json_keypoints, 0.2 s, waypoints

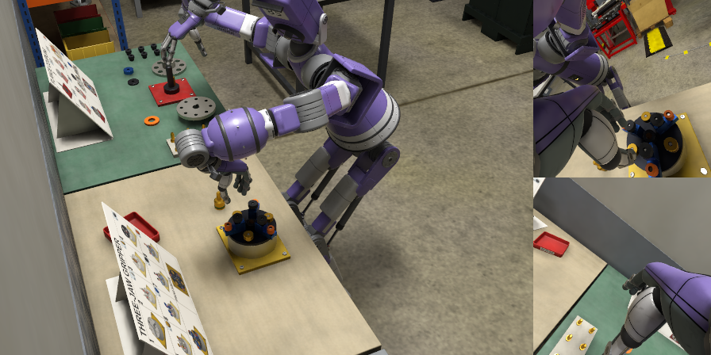R 422 -156 331, 0 0 -100, 100 0 0, 96, tips 15 -12 123, 21 106 124, 4 106 125, -13 107 122. L 483 351 194, 0 0 -100, 95 30 0, 35, tips 15 -22 124, 21 -72 125, 4 -72 125, -12 -72 122. Base. Camera 888 1447 1211, -32 -70 -64, -90 43 -2
{"right": {"points": [422.1, -156.0, 450.9, 363.9, -156.1, 331.0, 479.9, -156.1, 330.8], "thumb": [14.9, -11.9, 123.1], "index": [21.1, 105.6, 124.2], "middle": [3.9, 106.2, 125.3], "ring": [-12.6, 106.7, 121.6]}, "left": {"points": [482.7, 351.2, 314.1, 509.0, 359.5, 194.2, 456.5, 342.9, 194.1], "thumb": [15.1, -21.6, 123.9], "index": [21.0, -71.5, 125.1], "middle": [4.0, -72.1, 125.3], "ring": [-12.5, -72.4, 121.6]}, "base": [0.0, 0.0, 0.000]}

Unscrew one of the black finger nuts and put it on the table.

{"right": {"points": [422.1, -155.7, 451.1, 363.9, -155.8, 331.2, 479.9, -155.8, 331.0]}, "left": {"points": [482.2, 352.1, 282.1, 509.9, 350.7, 162.2, 454.7, 353.5, 162.1], "thumb": [15.2, -21.3, 124.0], "index": [21.0, -71.7, 125.2], "ring": [-12.5, -72.9, 121.7]}, "base": [-0.1, 0.0, 0.000]}
